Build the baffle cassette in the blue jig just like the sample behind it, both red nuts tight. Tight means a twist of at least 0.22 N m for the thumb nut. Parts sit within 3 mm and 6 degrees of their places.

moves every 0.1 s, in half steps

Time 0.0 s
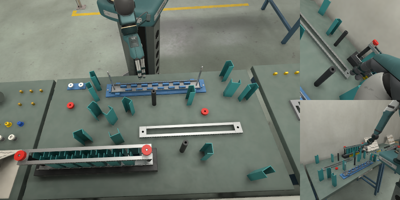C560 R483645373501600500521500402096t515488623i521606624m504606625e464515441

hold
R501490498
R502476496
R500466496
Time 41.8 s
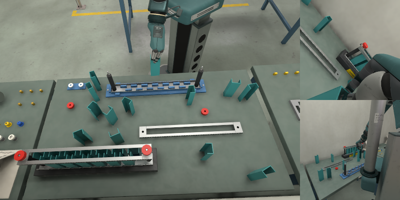C560 R498636371482598500498500400000t515541625i516553626m506545564e519516454

R457566495
R478578500499504502500
R491582501
R497574501
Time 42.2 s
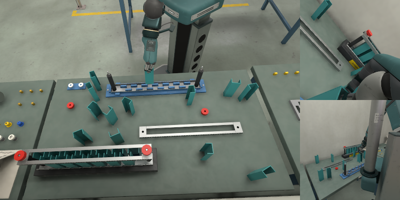C560 R492651370481598501494500400000t515541625i516553626m506545564e513522441

R497556501500500500500
R499532502
hold
hold
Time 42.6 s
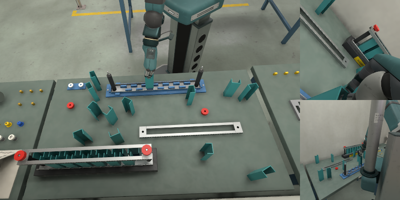C560 R492659370481598501494500400000t515541625i516553626m506545564e511527434

hold
hold
hold
R501502498
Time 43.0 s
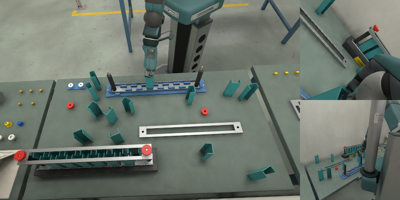C560 R492659370481598501494500400000t515541625i516553626m506545564e511526434

R501508498500502500500
R498516499
R497520501
R498518504
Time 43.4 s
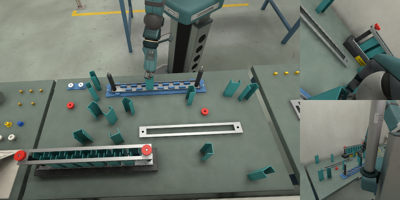C560 R492662370482598501493500400000t515541625i516553626m506545564e510528432

R500514504
R501512507
R500508506
hold
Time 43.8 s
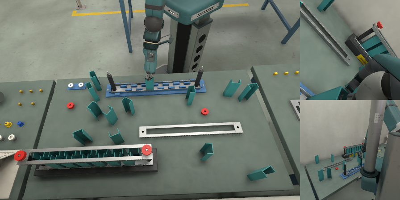C560 R492664371481598501493500400000t515541625i516553626m506545564e510530430

hold
hold
Rt501504499i501495499
Rt501500500i500499500
Rt500498500i500502500
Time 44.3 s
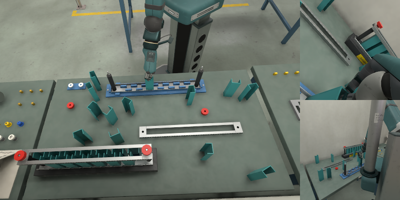C560 R492664371481598501493500400000t515540625i516554626m506545564e510530430

Rt500496500i499507501
Rt500493499i499511500m500499503
Rt500493499i498513500m500499506
Rt500496500i499508500m500500506
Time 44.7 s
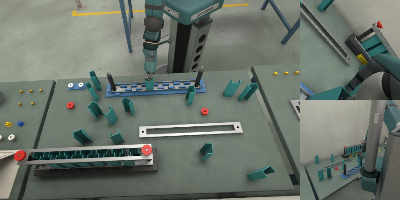C560 R492664371481598501493500400004t515534624i515562627m507544567e510530430

Rt500499500i500500499
Ri500496499m500500502
Rm500500502
Rm500500502
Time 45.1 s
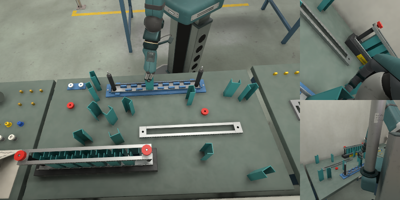C560 R492664371481598501493500400005t515533624i515561626m507544572e510530430

Ri500499500m500500502
Rm500500502
R500488500t500488500i500512500
R500470500t500478500i499522500m500500502
R495460496501502498500i500521500
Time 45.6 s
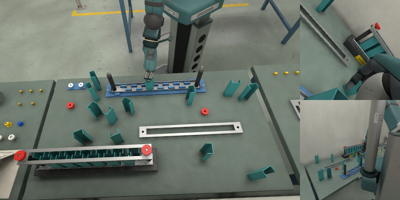C560 R492660371481598501493500400026t515519625i515576626m507544574e510528432

R486464487499506497500t500487500
R467474471499514493500
R447486451499520491500
R429492437498526488500
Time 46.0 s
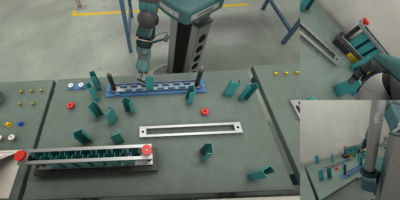C560 R484656363487599502482500402038t515510624i515583626m507544575e509527434

R420496432497528488500
R417498430497530488500
R417500430495528487500
R415500429494528489500
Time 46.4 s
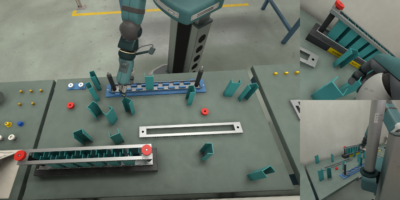C560 R468655349497600502462500407038t515510624i515583626m507544575e502534428

R417500430494526489500
R419500431493524491500
R421502434493524491500
R435508444492520492500
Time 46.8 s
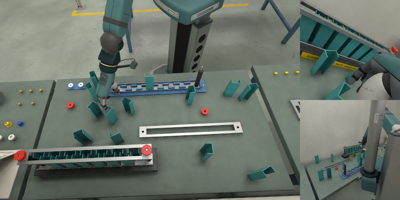C560 R452656334505600498447501415038t515510624i515583626m507544575e494544421

R454516461493514495500
R474516480496508498500
R488510493498504499500
hold
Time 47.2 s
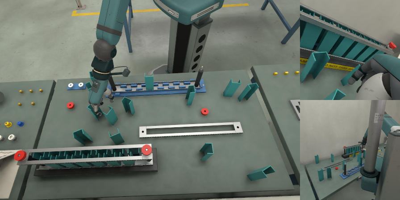C560 R448658330507600496442501418038t515510624i515583626m507544575e491550418

hold
hold
R500518500498502499500
R500536500
R500546500498502499500
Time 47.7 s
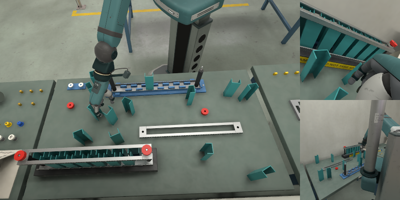C560 R448662330507600495442500419038t515510624i515583626m507544575e490553417

R500540500498502499500
R500524500
R500508500
hold
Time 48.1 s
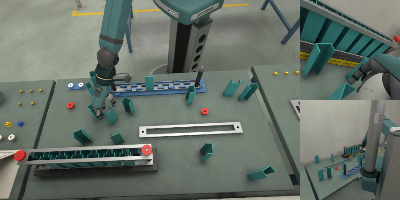C560 R448667330507600494441500419038t515510624i515583626m507544575e489556415

Rt500506500i500496500
hold
Rt500506500i500496500
Rt500504500i500495500
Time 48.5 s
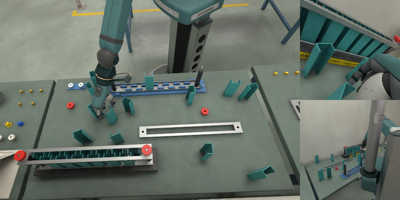C560 R448667330507600494441500419031t515516624i515579626m507544575e489556415

Rt500503500i500495500
Rt500503500i500494500
Rt500504500i500494500
Rt500504500i500494500
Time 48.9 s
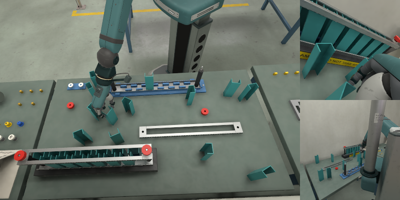C560 R448667330507600494441500419024t515519625i515573626m507544575e489556415

Rt500504500i500493500
Rt500502499i500496499m500500499
Rt500504499i500496499m500500497
R500502500
R500502500500502500500m500500497
R499502502494512493500m500500497
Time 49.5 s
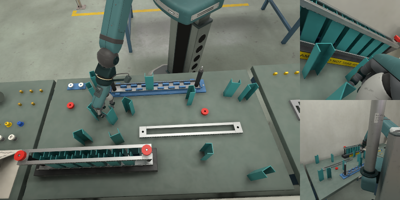C560 R448668330508599494440500420023t515519624i515571626m507544571e489556415

R497502503490522487500
R496502505487526484500
R497502503485528485500
R498504506483528484500
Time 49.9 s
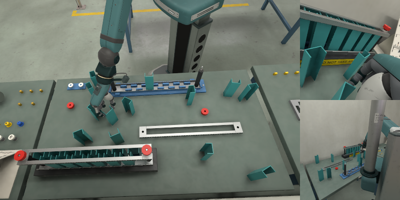C560 R448668330516597482426500433023t515519624i515571626m507544569e489555416

R498504506482526486500
R498504506482526486500
R498504504480526485500
R500504506479524487500
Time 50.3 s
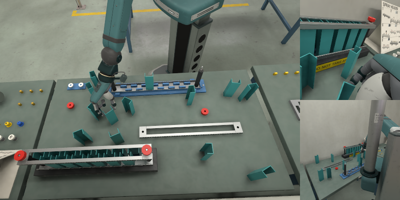C560 R447668330521591465415500448023t515519624i515571626m507544569e488555417

R500504506477524488500
R500504506477522488500
R500504504479520489500t501503500m500500499
R499502502485512494500t500501500i500499500
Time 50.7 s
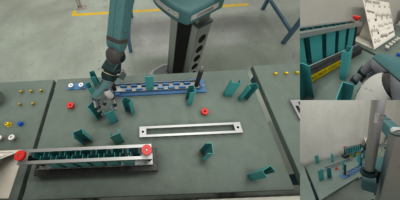C560 R448668331522583449408500461023t515519624i515571626m507544569e488555417

Rt500499500i500501500m500500501
Rt500497500i500504500m500500501
Rt500495500i500505500
R500500500t500491500i500511500m500500502
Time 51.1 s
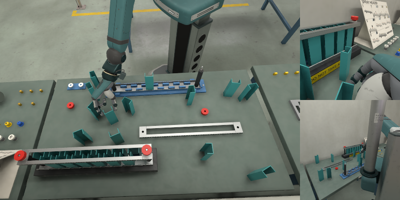C560 R447668331521582447408500462029t515515624i515575626m507544570e488556417

Rt500494500i500508500m500500503
Rt500498500m500500503
Rm499500503
hold
R500498500
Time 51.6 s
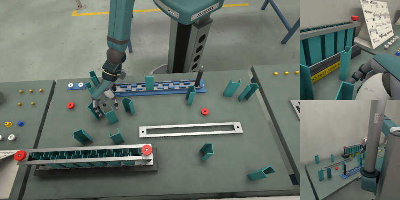C560 R447668331521582447408500462036t515512624i515582626m506544574e488556416

R500488500
R500476500
R500470500
R499472502
